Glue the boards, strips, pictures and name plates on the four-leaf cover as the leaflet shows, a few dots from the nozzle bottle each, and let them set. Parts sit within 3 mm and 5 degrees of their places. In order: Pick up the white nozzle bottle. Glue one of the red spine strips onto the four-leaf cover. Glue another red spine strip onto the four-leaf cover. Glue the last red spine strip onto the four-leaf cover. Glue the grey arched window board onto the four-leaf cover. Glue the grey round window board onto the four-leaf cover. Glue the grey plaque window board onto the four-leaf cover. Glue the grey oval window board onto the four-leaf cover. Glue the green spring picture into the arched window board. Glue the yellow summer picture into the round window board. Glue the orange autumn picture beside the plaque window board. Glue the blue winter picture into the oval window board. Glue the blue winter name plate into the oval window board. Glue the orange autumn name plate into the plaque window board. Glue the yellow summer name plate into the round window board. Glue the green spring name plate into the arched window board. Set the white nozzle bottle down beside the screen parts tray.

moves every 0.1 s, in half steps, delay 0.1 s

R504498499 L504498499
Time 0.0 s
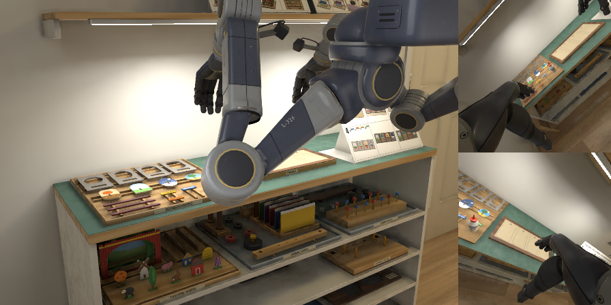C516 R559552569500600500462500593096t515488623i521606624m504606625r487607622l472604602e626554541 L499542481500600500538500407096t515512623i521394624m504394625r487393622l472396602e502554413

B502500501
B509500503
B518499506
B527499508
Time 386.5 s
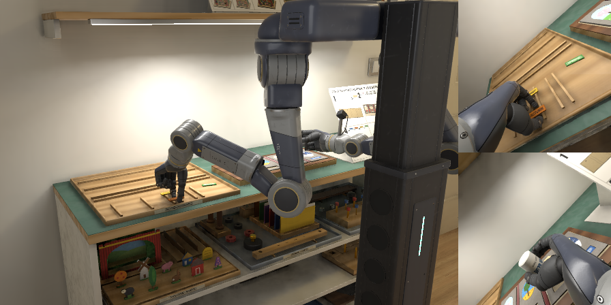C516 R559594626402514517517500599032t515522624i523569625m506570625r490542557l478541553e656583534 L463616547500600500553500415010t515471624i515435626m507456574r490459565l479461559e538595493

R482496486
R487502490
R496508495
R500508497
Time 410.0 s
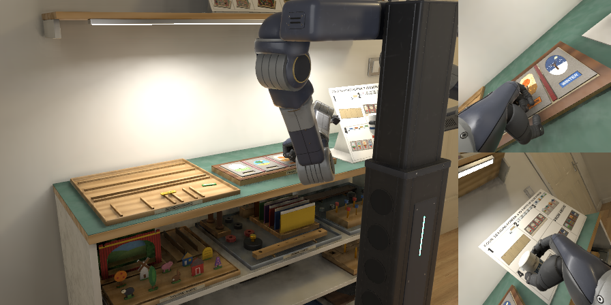C516 R635582639419523555556500583032t515522624i523569625m506570625r490542557l478541553e678548517 L563617621500600500554500416011t517472607i518435607m506457574r490459566l479461559e558587525

L498490497t500501500i500499501
L492476496i500498501
L470468497i500499500
L446472498
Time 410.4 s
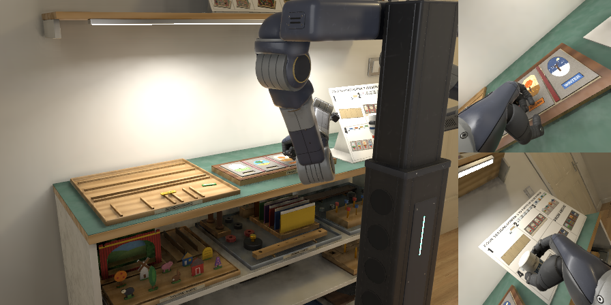C516 R635582639419523555556500583032t515522624i523569625m506570625r490542557l478541553e678548517 L560613621500600500554500416012t517472607i518433608m506457574r490459566l479461559e558587525

L432480496502502499500
L426486495
L425488496
L426488498500502500500
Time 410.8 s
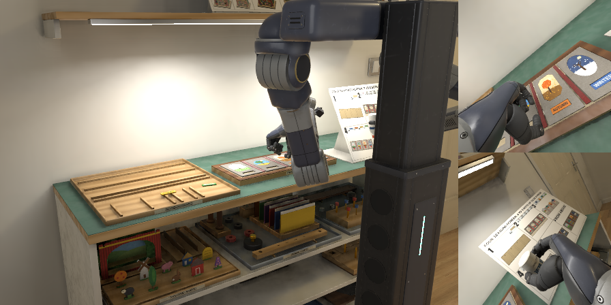C516 R634582639419523555556500583032t515522624i523569625m506570625r490542557l478541553e678548517 L545609621500600500553500415012t517472607i518433608m506457574r490459566l479461559e554589525

L425490496
R498498497 L424490492
R485498494500498500500 L427492482
R469498488500494500500 L430494472
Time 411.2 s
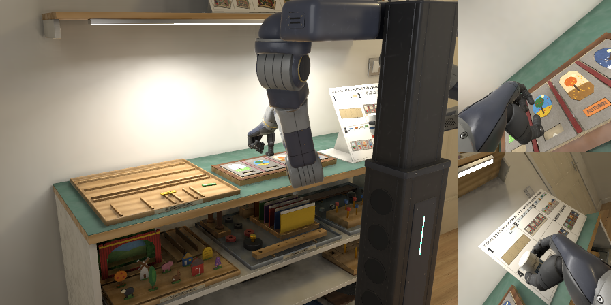C516 R633582638419523554556500583032t515522624i523569625m506570625r490542557l478541553e678549517 L528607619500600500552500415012t517472607i518433608m506457574r490459566l479461559e550590526

R451500484501492502500 L435496463e486510481
R436500480501490502500 L438498456
R429498478501486502500 L437500455
R429498475501486502500 L435500456
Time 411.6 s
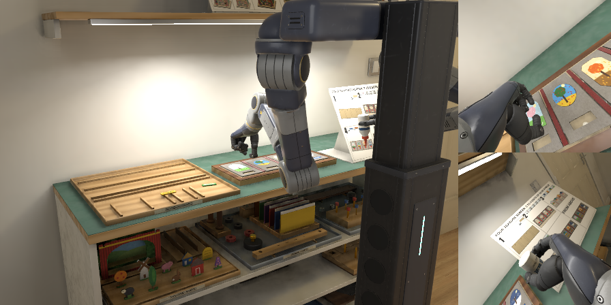C516 R622582635416522549550500586032t515522624i523569625m506570625r490542557l478541553e676551517 L516607612500600500552500415012t517472607i518433608m506457574r490459566l479461559e547591523

R428500476501486502500 L438500456
R426500478501486502500 L437500455
R425500476501486502500 L437500455
R425500476501486502500 L438500456
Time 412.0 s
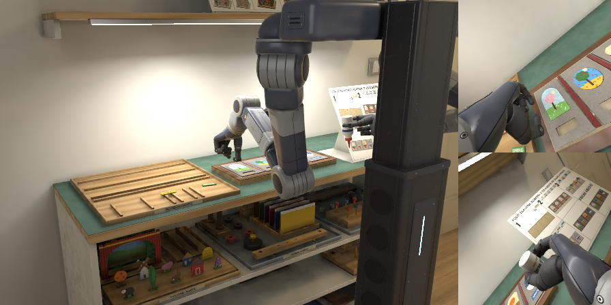C516 R604582630410520539540500592032t515522624i523569625m506570625r490542557l478541553e674557518 L500607601500600500552500415012t517472607i518433608m506457574r490459566l479461559e542594517

R424498474501486502500 L438500456
R425498476501486502500 L438500456
R427498475501486502500 L438500456
R427502475501486502500 L438500456e498498507
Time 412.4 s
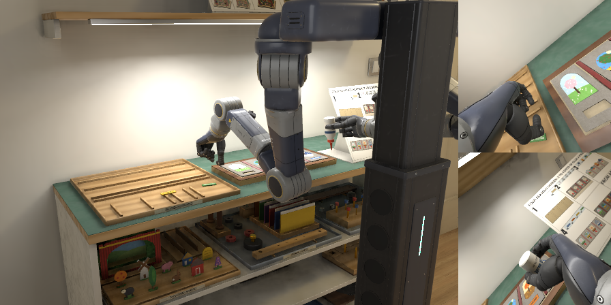C516 R587582624406518530530500595032t515522624i523569625m506570625r490542557l478541553e670564521 L486607592500600500552500415012t517472607i518433608m506457574r490459566l479461559e539594516

R427504479500486503500 L439502455
R429506481500486503500 L441500454
R427506482501486502500 L445502449
R427510482501484502500 L448504444
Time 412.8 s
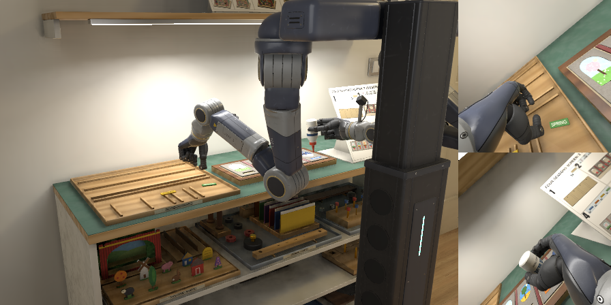C516 R572583620404516521522500598032t515522624i523569625m506570625r490542557l478541553e666570524 L475608583500600500552500415012t517472607i518433608m506457574r490459566l479461559e538594517

R425510483501484502500 L453506440
R425510483500484500500 L456506438
R426508485500484503500 L456508438
R428510484500486503500 L458510439
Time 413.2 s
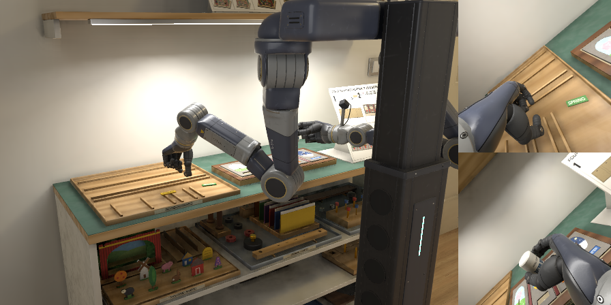C516 R553586616401515508508500600032t515522624i523569625m506570625r490542557l478541553e659581534 L463610569500600500552500415012t517472607i518433608m506457574r490459566l479461559e536594517

R435512486501488502500 L462510446
R446514488500488500500 L467512452e490498517
R466518491500492500500 L480518470
R485520496 L492520486
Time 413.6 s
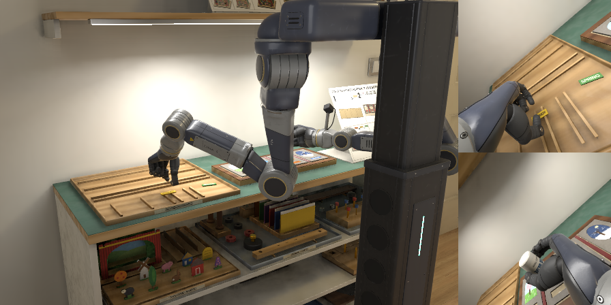C516 R541589614401514500500500600032t515522624i523569625m506570625r490542557l478541553e653586540 L456613559500600501552500415012t517472607i518433608m506457574r490459566l479461559e534594519

R496512498 L498512494
L500504497
hold
hold
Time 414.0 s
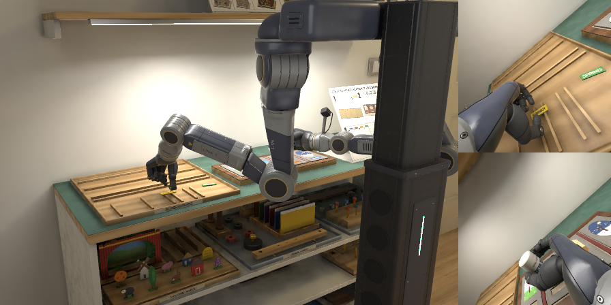C516 R540591614401514500500500600032t515522624i523569625m506570625r490542557l478541553e652587540 L455615559500600500552500415012t517472607i518433608m506457574r490459566l479461559e534594518

L502498499
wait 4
R502500499 L503498500
hold
hold
hold
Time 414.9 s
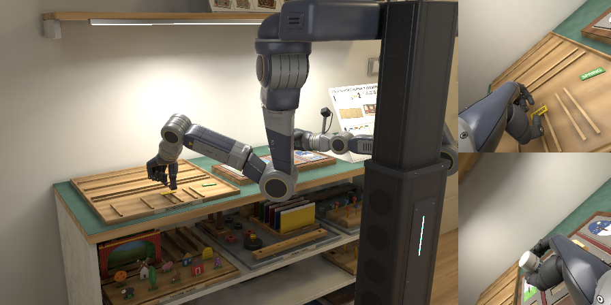C516 R540591614401514500500500600032t515522624i523569625m506570625r490542557l478541553e652587540 L455614559500600500552500415012t517472607i518433608m506457574r490459566l479461559e534594518

L502502499
L503504498
R502500499 L503508498
R502504499 L503510498
R503508498 L502510499
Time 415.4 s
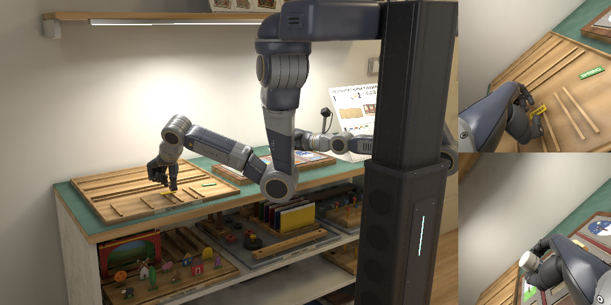C516 R540591614401514500500500600032t515522624i523569625m506570625r490542557l478541553e652587540 L456616559500600500552500415012t517472607i518433608m506457574r490459566l479461559e535594516

R502510496 L502510499
R500510497 L502510499
R502508499 L502510499
R502506499 L502508499
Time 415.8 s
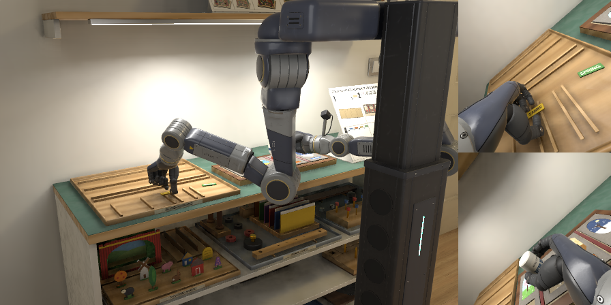C516 R540594613401514500500500600032t515522624i523569625m506570625r490542557l478541553e652586540 L456618559500600500552500415012t517472607i518433608m506457574r490459566l479461559e535595514

L502506499
hold
hold
R502502499
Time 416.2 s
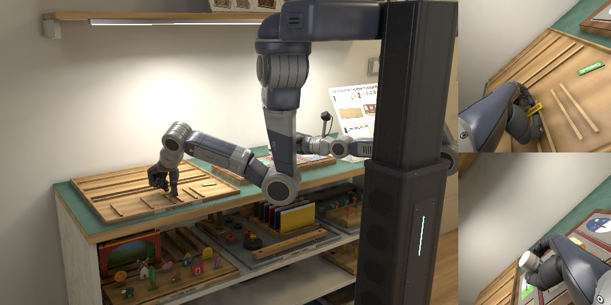C516 R540594613401514500500500600032t515522624i523569625m506570625r490542557l478541553e652586540 L456620559500600500552500415012t517472607i518433608m506457574r490459566l479461559e535595513

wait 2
R503492498
R500486497
R496484495
R491488494
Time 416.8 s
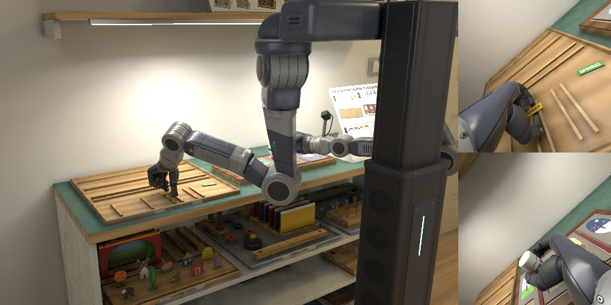C516 R540593613401514500500500600032t515522624i523569625m506570625r490542557l478541553e652587539 L456620559500600500552500415012t517472607i518433608m506457574r490459566l479461559e535595513

R490496493
R488502491
R492508493
R499514498
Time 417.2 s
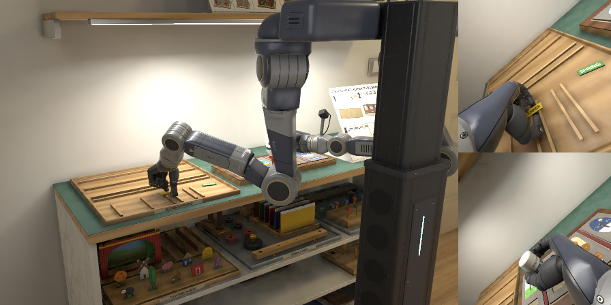C516 R538593612401514500500500600032t515522624i523569625m506570625r490542557l478541553e649587538 L456620559500600500552500415012t517472607i518433608m506457574r490459566l479461559e535595513

R502510499
hold
hold
R502494499
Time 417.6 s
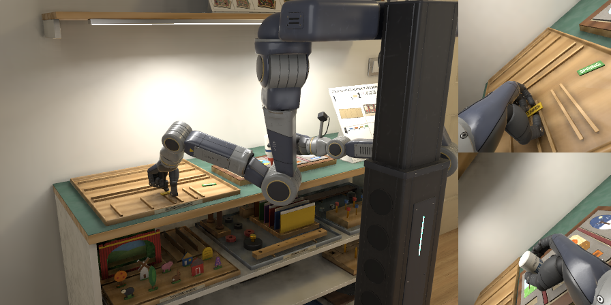C516 R538594612401514500500500600032t515522624i523569625m506570625r490542557l478541553e649587538 L456620559500600500552500415012t517472607i518433608m506457574r490459566l479461559e535595513

R502488499
R496486495
R491490492
R487496490
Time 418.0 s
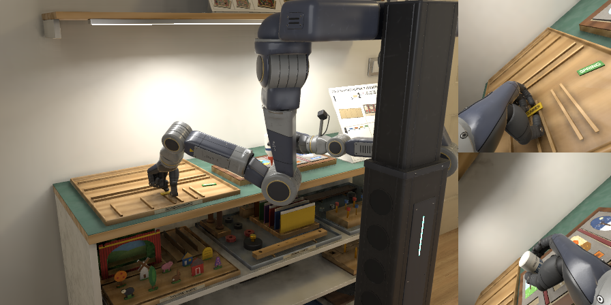C516 R537593611401514500500500600032t515522624i523569625m506570625r490542557l478541553e648587537 L456620559500600500552500415012t517472607i518433608m506457574r490459566l479461559e535595513

R489502488
R494510492
R499514496
R502510499500498500500
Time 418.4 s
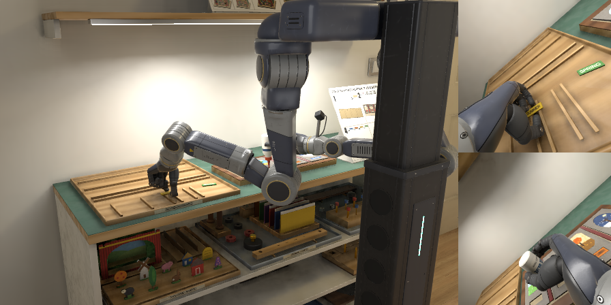C516 R535594610401514500500500600032t515522624i523569625m506570625r490542557l478541553e646588535 L456620559500600500552500415012t517472607i518433608m506457574r490459566l479461559e535595513

hold
hold
hold
R502486499 Lt500495500i500505500
